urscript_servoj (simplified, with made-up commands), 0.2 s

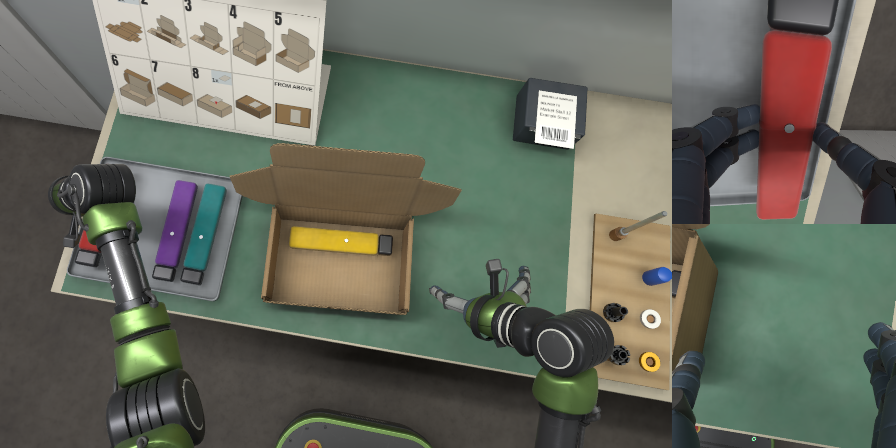R joints -8 5 113 35 -97 79, 557 -95 897, 50 1 -87, 31 -94 17, 126, tips 0 -75 145, 12 74 146, -12 74 147. L joints 31 31 62 -42 -70 -113, 571 613 811, 0 13 -99, -1 99 13, 38, tips 0 30 145, 12 -25 146, -12 -25 146. Torso joints 604. Base. Camera 391 128 1760, 25 4 -97, 19 -98 1
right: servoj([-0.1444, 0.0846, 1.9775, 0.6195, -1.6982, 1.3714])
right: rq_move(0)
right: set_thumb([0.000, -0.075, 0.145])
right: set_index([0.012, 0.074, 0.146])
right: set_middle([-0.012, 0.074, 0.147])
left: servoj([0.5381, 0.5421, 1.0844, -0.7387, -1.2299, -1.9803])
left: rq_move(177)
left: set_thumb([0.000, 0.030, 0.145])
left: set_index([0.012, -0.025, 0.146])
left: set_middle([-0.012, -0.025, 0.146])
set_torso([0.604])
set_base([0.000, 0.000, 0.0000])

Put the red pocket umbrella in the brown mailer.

right: servoj([-0.1440, 0.0838, 1.9785, 0.6198, -1.6986, 1.3714])
left: servoj([0.5016, 0.4080, 1.3650, -0.6860, -1.2597, -2.1392])
left: rq_move(208)
left: set_thumb([0.000, 0.009, 0.138])
left: set_index([0.012, -0.007, 0.141])
left: set_middle([-0.012, -0.007, 0.140])
